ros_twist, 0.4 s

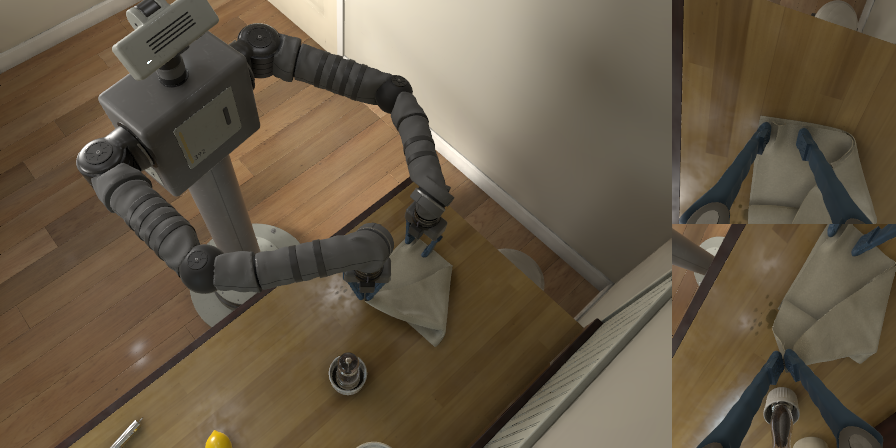R 633 -25 111, 0 0 -100, 77 64 0, 2. L 634 204 20, 0 0 -100, 100 -4 0, 41. Camera 892 -400 1315, -32 34 -88, 75 66 -1

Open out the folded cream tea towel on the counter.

right_twist: {linear: {x: 0.000, y: 0.000, z: 0.000}, angular: {x: 0.00, y: 0.00, z: 0.00}}
right_gripper: {position: 0.004}
left_twist: {linear: {x: 0.000, y: 0.000, z: -0.001}, angular: {x: 0.00, y: 0.00, z: 0.00}}
left_gripper: {position: 0.039}
